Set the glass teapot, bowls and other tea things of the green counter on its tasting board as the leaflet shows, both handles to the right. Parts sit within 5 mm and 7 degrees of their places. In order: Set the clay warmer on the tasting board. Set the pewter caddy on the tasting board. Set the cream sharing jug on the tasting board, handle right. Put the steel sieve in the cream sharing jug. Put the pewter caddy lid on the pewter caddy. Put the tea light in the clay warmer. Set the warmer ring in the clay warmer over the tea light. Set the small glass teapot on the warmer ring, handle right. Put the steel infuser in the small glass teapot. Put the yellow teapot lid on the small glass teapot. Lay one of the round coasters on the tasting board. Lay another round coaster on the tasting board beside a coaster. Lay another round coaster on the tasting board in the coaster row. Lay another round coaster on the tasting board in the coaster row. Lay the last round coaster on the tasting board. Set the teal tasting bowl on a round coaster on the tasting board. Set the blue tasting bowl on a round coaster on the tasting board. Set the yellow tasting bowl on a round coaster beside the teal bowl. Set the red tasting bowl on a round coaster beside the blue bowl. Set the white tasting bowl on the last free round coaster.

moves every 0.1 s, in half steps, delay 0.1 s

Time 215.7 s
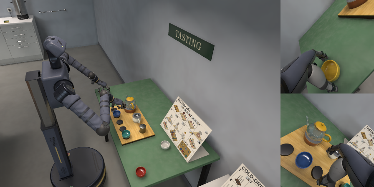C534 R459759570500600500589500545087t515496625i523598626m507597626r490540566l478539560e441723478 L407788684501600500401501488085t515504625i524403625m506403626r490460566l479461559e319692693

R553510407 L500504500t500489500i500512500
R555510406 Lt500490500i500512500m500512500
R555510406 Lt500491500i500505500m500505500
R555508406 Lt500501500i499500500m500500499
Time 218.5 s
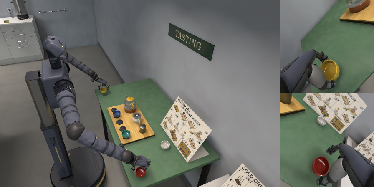C534 R503778449500600500589500545087t515496625i523598626m507597626r490540566l478539560e419684437 L407780684500600499401500487061t515492625i524416626m506416625r490458556l478458551e317687694

L503476492
L510452481500502500500
L521448457500506500500
L531462429500508500500
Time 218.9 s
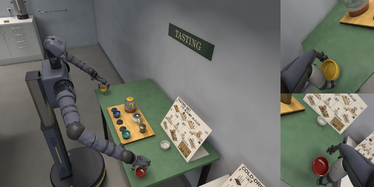C534 R503778449500600500589500545087t515496625i523598626m507597626r490540566l478539560e419684437 L410771677500600499400500490061t515492625i524416626m506416625r490458556l478458551e317684694

L538478413500510500500
L542492407500510500500e546548503
L545496404500510500500
L544496402500512500500
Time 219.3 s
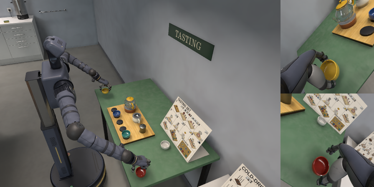C534 R503778449500600500589500545087t515496625i523598626m507597626r490540566l478539560e419684437 L418769660500600500400500497061t515492625i524416626m506416625r490458556l478458551e325694694

L542498403500512500500
L542496403500510500500
L542496403500510500500
L542498403500512500500
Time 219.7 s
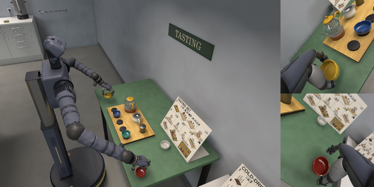C534 R503778449500600500589500545087t515496625i523598626m507597626r490540566l478539560e419684437 L427769638500600500400500505061t515492625i524416626m506416625r490458556l478458551e340709691

L543498405500512500500
L543496405500510500500e585552461
L542496403499510498500e585544454
L545496404499512498500
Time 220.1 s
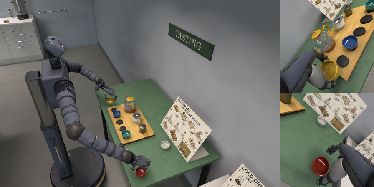C534 R503778449500600500589500545087t515496625i523598626m507597626r490540566l478539560e419684437 L436768618500600500401500513061t515492625i524416626m506416625r490458556l478458551e358721682

L543496405500512500500
L542498403500510500500
L542498403500510500500
L543498405500510500500e576518432
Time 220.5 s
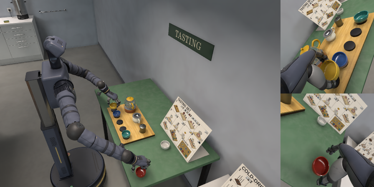C534 R503778449500600500589500545087t515496625i523598626m507597626r490540566l478539560e419684437 L447768594500600500402500522061t515492625i524416626m506416625r490458556l478458551e375728668

L543498405499510498500e573510431
L542500403499512498500
L542502403500512500500
L541504405500510500500
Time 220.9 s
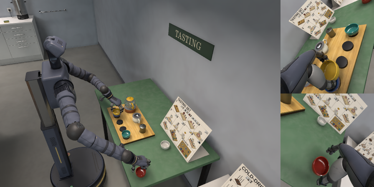C534 R503778449500600500589500545087t515496625i523598626m507597626r490540566l478539560e419684437 L455768575500600500404500529061t515492625i524416626m506416625r490458556l478458551e390730652

L541508405499510498500
L541512405499510498500e545494419
L539518411499510498500e542488424
L535524421499508498500e543474437
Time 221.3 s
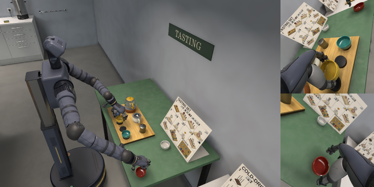C534 R503778449500600500589500545087t515496625i523598626m507597626r490540566l478539560e419684437 L464771555500600500407500537061t515492625i524416626m506416625r490458556l478458551e400729634

L523536450499506498500e534472462
L512540478e519480484
L502528495e507494495
L500508500
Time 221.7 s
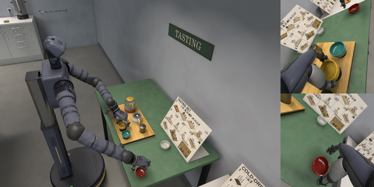C534 R503778449500600500589500545087t515496625i523598626m507597626r490540566l478539560e419684437 L467778547500600500408500539061t515492625i524416626m506416625r490458556l478458551e405725628

hold
hold
L500506500
L501510502
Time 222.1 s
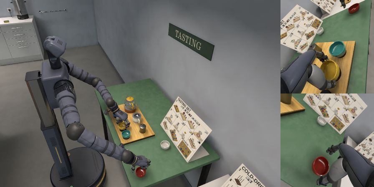C534 R503778449500600500589500545087t515496625i523598626m507597626r490540566l478539560e419684437 L467779547501600500408501539061t515492625i524416626m506416625r490458556l478458551e405725628

L499510503
L499508503
hold
hold
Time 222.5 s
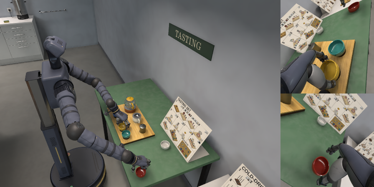C534 R503778449500600500589500545087t515496625i523598626m507597626r490540566l478539560e419684437 L467781548501600500408501539061t515492625i524416626m506416625r490458556l478458551e405726628

L500500500
hold
Lt501489500i499506500m500505500r500499500
L500498500t500496500i500502500m500502500
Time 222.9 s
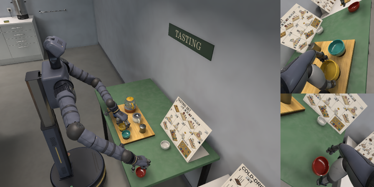C534 R503778449500600500589500545087t515496625i523598626m507597626r490540566l478539560e419684437 L467781548501600500408501539061t515492625i524416626m506416625r490458556l478458551e405726628

L500496500t500501500i500499500m500499500r500501500
L500494500t500502500i500498500m500498500r500501500
L500492500t500503500i500497500m500497500
L498474501t500504500i500496500m500496500
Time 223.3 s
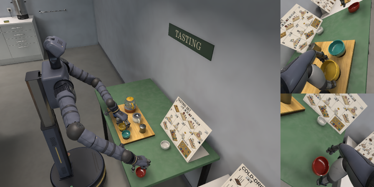C534 R503778449500600500589500545087t515496625i523598626m507597626r490540566l478539560e419684437 L467780548501600500408501539066t515495625i524414626m506414625r490458556l478458551e405725628

L498454501t500507500i500491500m500492500r500500503l500502503
L500446500m500493500r500501503l500501503
L501452502t500503500r500501507l501502506
L501470502l501501503
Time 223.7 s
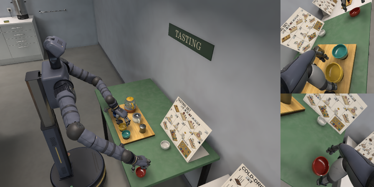C534 R503778449500600500589500545087t515496625i523598626m507597626r490540566l478539560e419684437 L467769548501600500408501539081t515501625i524405626m506406625r490459560l478460554e407722630

hold
Lr500500502l500500502
Lr500500502
R500502500 L498496501r500500502e506490504
R502514499 L501476508l500500502e519466516
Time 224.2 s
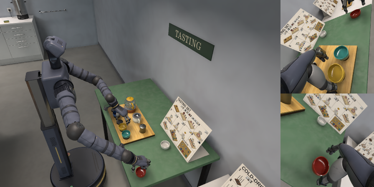C534 R503778449500600500589500545087t515496625i523598626m507597626r490540566l478539560e419684437 L467768548500600500408501539081t515501625i524405626m506406625r490459565l478460558e408721630

R502528499 L504454520e522454528
R502534499 L508444546e511458547
R500534500 L512440571
R499530503 L515442585l501501500
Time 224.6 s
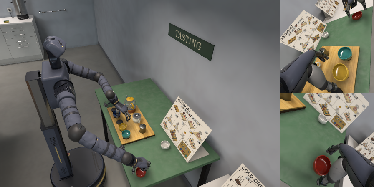C534 R504785449500600500589500545087t515496625i523598626m507597626r490540566l478539560e420690439 L469757557501600500408501539081t515501625i524405626m506405625r490459566l478460559e410712640

R498526501t500504500i500498500m500496500e512518508 L514444587
R500516500t500511500i500491500m500489500 L515444589
Rt500511500i500491500m500489500 L516444586
Rt500510499i500492499m500488499 L516444586
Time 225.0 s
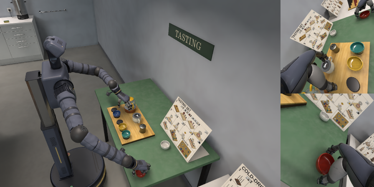C534 R504789449500600500589500545073t515503625i523591626m507590626r490540566l478539560e421692440 L472746574501600500408501539081t515501625i524405626m506405625r490459566l479461559e407705654

Rt500509500i500492500m500495500 L514446587
Rt500499500i500502500m500499500 L515444589
Rt500505500i500502500m500497499l500500499 L516444586e478460548
Rt500511500i500499500m500494499r500500497l501500498 L516446586
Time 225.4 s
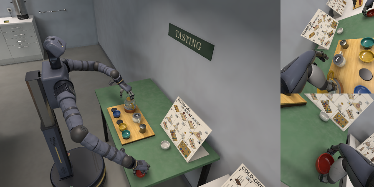C534 R504789449500600500589500545065t515507624i523587626m506586626r490540566l478539559e421692440 L475734592501600500408501539081t515501625i524405626m506405625r490459566l479461559e402698666

R500496500t500515499i500495500m500493499l501501497 L516446586
R500484500t500513499r500500497 L514446587501500502500
R500468500t500514499i500494500m500490499r500500497l501501497 L515448585
R498458501m500489499r500500497 L513456568
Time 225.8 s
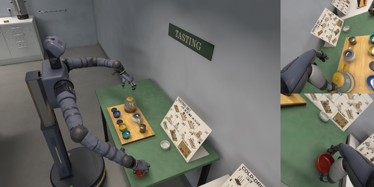C534 R504785449500600500589500545062t516510624i524586626m507586625r490540562l479540556e421689439 L479721613500600500408500539081t515501625i524405626m506405625r490459566l479461559e397691673

R498460501r500500497l500500498 L507470549
R500474500r500500497l500500498 L504482526
L501494508500500500500
R500500500t500514499r500501498l500501498
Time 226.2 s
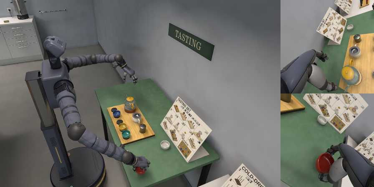C534 R504780449500600500589500545062t516509624i524586626m507585626r490540559l479540553e420685438 L480717620500600500408500539081t515501625i524405626m506405625r490459566l479461559e396689675

hold
R499496503
R496474510r499501499l500501499
R491452521
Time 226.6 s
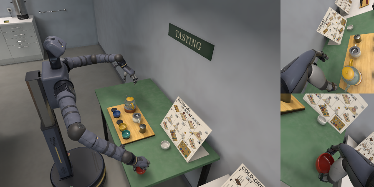C534 R504779449500600500589500545062t516509625i524586626m507585626r490541557l479541552e419683437 L480717620500600500408500539081t515501625i524405626m506405625r490459566l479461559e396689675

R480450547
R470462575r500502499
R467478587
R467490589
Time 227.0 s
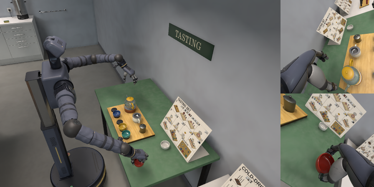C534 R499770461500600500589500545062t516509625i524586626m507585626r490542556l478542551e415675435 L480717620500600500408500539081t515501625i524405626m506405625r490459566l479461559e396689675

R465496590
R467498587
R465498590
R463496595
